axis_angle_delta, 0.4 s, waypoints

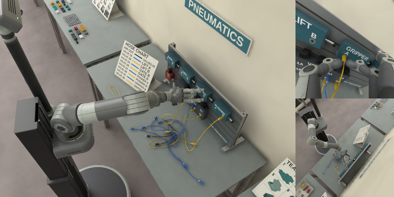R 806 164 282, 96 15 -22, 24 -83 50, 10, tips 0 -19 158, 30 95 176, 0 14 160, -30 94 176. Base. Camera 298 -835 1515, 14 63 -76, 97 -24 -2

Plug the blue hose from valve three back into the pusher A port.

position: -7.2 -2.8 1.6; rotation: -0.07 0.68 -0.73 8.4; gripper: 3.5; thumb: 0.0 -1.1 0.0; index: 0.0 2.7 -1.6; middle: 0.0 1.4 0.0; ring: 0.0 2.2 -1.3
base: 0.0 0.0 0.0
